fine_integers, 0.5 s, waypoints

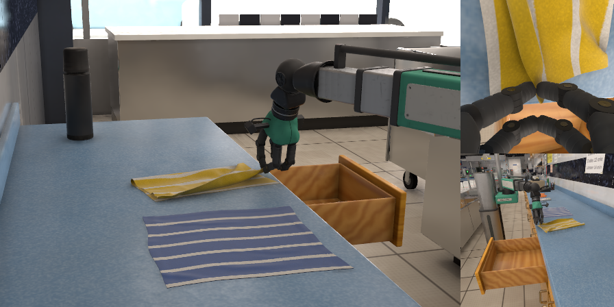R 298 -685 773, 3 -40 -92, 18 -90 40, 0, tips 18 -7 145, 18 7 143, -18 5 143, -18 -5 143. Camera 765 644 1184, -26 -93 -26, -96 26 1
29764,-68476,77333,27179,2489,-128,0,1814,-715,14457,1842,677,14339,-1842,477,14277,-1842,-480,14287

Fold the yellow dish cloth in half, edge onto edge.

29467,-66558,76412,29885,2686,-4280,0,1829,1589,13054,1842,-2322,12403,-1842,-2361,12399,-1842,2324,12515
